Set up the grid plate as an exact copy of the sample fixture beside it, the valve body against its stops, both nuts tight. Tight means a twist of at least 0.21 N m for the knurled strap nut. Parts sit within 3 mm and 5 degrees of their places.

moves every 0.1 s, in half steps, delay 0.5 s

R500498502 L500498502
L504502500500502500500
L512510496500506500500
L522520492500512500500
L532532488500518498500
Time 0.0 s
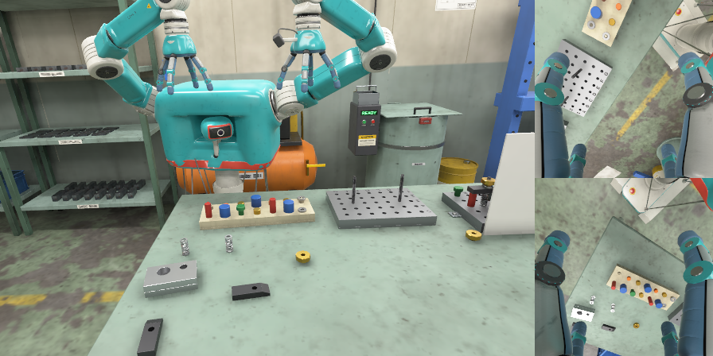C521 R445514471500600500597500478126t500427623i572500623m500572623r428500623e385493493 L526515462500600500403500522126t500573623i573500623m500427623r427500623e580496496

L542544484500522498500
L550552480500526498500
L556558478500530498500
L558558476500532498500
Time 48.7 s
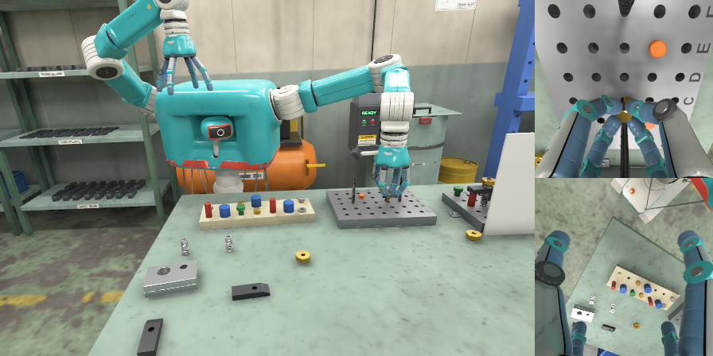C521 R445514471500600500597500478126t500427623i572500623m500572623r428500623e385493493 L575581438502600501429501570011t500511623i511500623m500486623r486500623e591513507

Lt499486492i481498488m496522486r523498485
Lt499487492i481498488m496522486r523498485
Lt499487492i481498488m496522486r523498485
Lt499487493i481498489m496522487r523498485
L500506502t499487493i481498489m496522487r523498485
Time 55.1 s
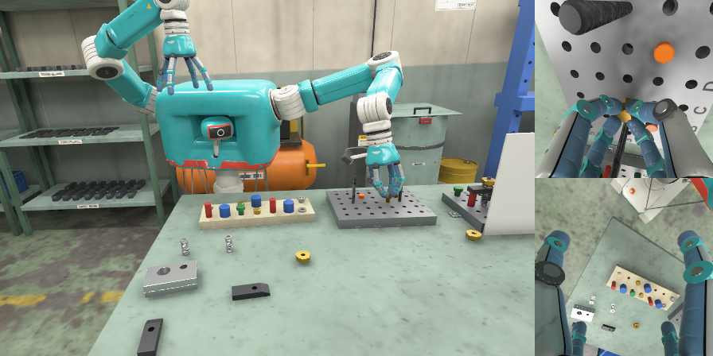C521 R445514471500600500597500478126t500427623i572500623m500572623r428500623e385493493 L575581439517596479431527568011t500511623i511500623m500487622r486500623e593511514

Lt498488493i482497489m494521487r524497483
Lt498488493i482496489m494521487r524497483
Lt498488493i482496489m494521487r524497483
Lt498488494i483496489m494521487r524497484
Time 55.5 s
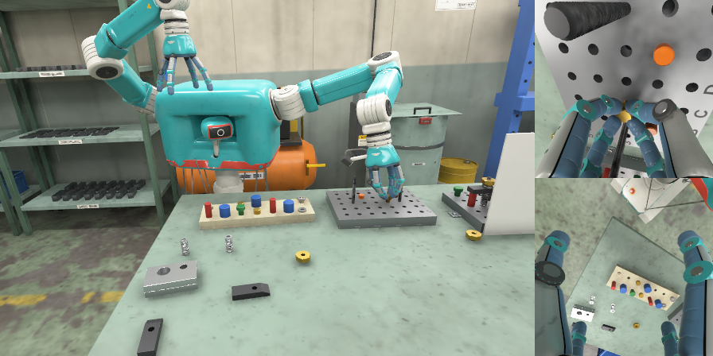C521 R445514471500600500597500478126t500427623i572500623m500572623r428500623e385493493 L575583439517596479431527568011t500511623i512500623m500487622r486500623e593511514

Lt499491495i487498492m496517491r519498488
Lt500497499i495499498m498506498r507499497
Lt500501500i501500500m500499500r499500500
Lt500502500i502500500m500498500r498500500
Lt500503499i503500499m500497499r497500499
Lt500504499i504500499m500497499r497500499
Lt500505500i505500500m500496500r496500500
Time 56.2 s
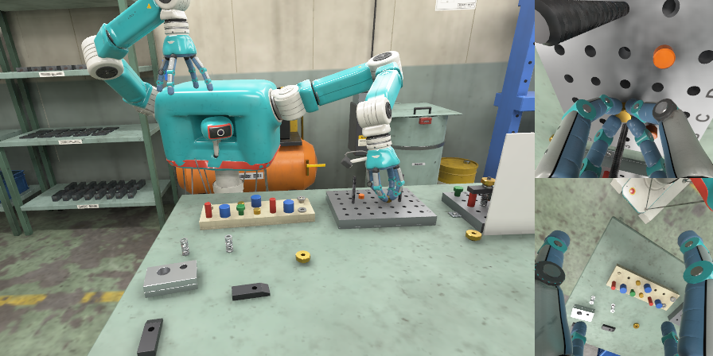C521 R445514471500600500597500478126t500427623i572500623m500572623r428500623e385493493 L575584439517596479431527568012t500512623i512500623m500486623r485500623e593511514

L500498500m500498501r498500501
Lm500499501
hold
Lt500502500
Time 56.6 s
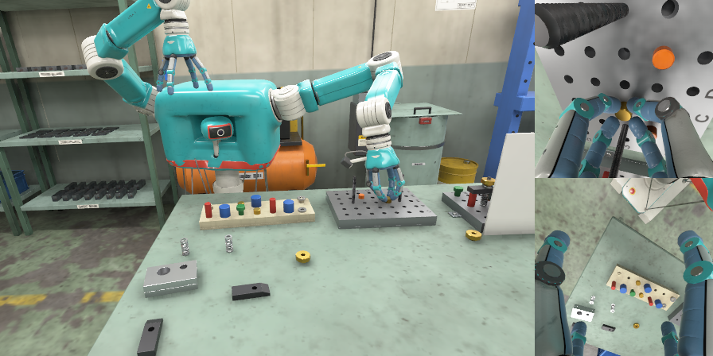C521 R445514471500600500597500478126t500427623i572500623m500572623r428500623e385493493 L574584439517596479431527568019t500516622i515500622m500483622r482500622e593511514

Lt500502501
hold
Lt500502501
hold
Lt500503501
hold
L500494502
L500486502
L502472502
L500454502t500499500
L498440500
L498426500
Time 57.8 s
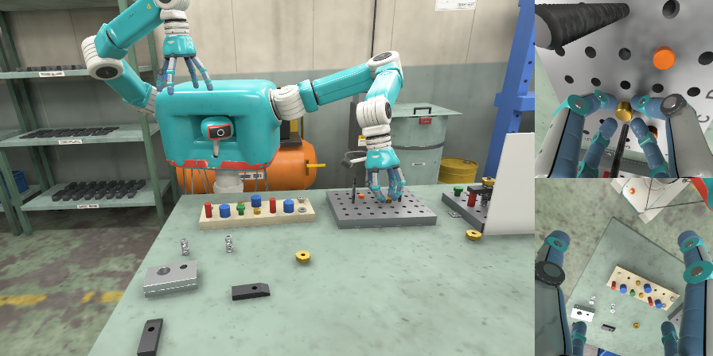C521 R445514471500600500597500478126t500427623i572500623m500572623r428500623e385493493 L574584439517596479431527568024t500519623i519500623m500481623r481500623e593511514

L492422500
L468442498502498500500
L440470494504498502500
L418492492506498506500
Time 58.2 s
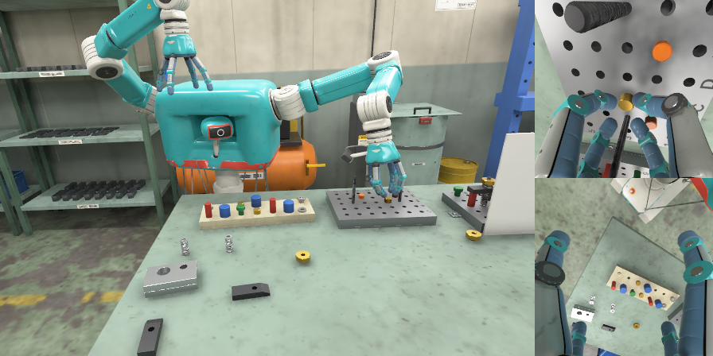C521 R445514471500600500597500478126t500427623i572500623m500572623r428500623e385493493 L574577439517596479431527568025t500520624i519500623m500481623r481500623e593510516

L408500492508498506500
L404504494508496506500
L404504492506496506500e474506432
L404504490506498506500
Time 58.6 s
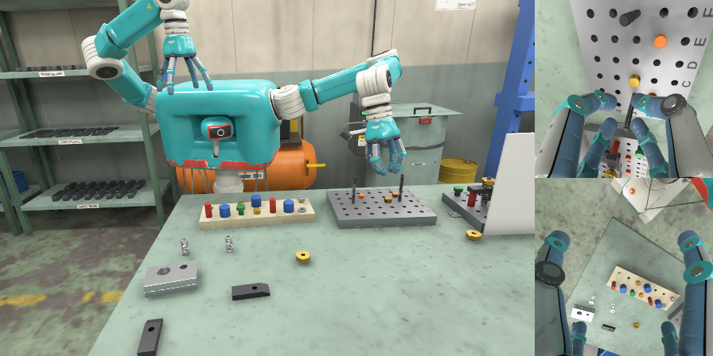C521 R445514471500600500597500478126t500427623i572500623m500572623r428500623e385493493 L567564438516597480431526567025t500519624i519500623m500481623r481500623e592510513

L404502490506498506500
L406502490508498506500
L408500492508498506500
L406500494506498508500
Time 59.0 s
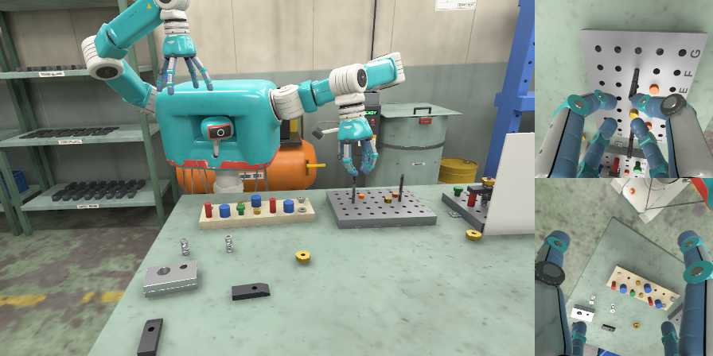C521 R445514471500600500597500478126t500427623i572500623m500572623r428500623e385493493 L547565436512598486428519567025t500519624i519500623m500481623r481500623e588512499

L406502494506498508500
L406502492506496506500
L408502492506496506500e436504444
L410504492506498506500e438502452
